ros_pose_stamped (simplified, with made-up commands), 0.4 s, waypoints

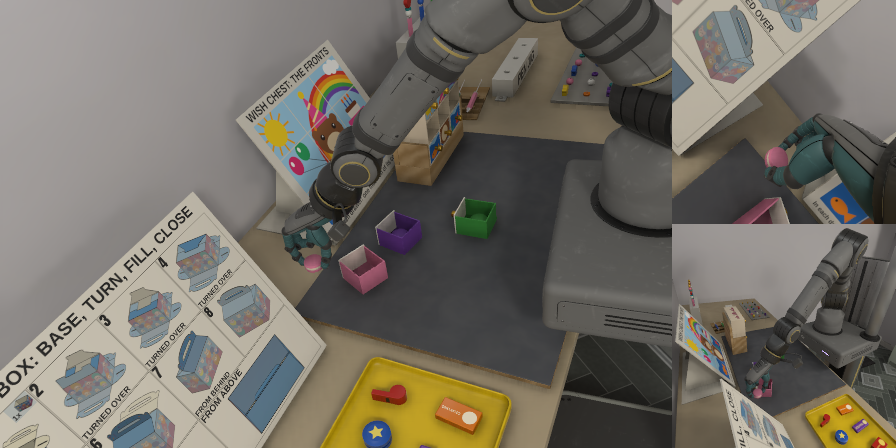R 516 150 90, 0 0 -100, 100 0 0, 15, tips 13 20 105, 13 58 105, 5 37 55. Base. Camera 118 723 677, 41 -68 -61, -91 -37 -19
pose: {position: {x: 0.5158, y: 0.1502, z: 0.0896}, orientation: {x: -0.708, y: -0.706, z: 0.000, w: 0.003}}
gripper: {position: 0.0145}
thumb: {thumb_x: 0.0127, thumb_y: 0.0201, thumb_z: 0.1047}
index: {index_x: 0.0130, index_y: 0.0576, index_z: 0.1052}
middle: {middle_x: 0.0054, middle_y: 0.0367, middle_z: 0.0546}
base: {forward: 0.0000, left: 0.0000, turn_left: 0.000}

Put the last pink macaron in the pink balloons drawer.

pose: {position: {x: 0.4946, y: 0.1282, z: 0.0925}, orientation: {x: -0.868, y: -0.496, z: 0.000, w: 0.001}}
gripper: {position: 0.0001}
thumb: {thumb_x: 0.0129, thumb_y: 0.0276, thumb_z: 0.1027}
index: {index_x: 0.0138, index_y: 0.0499, index_z: 0.1035}
middle: {middle_x: 0.0054, middle_y: 0.0367, middle_z: 0.0545}
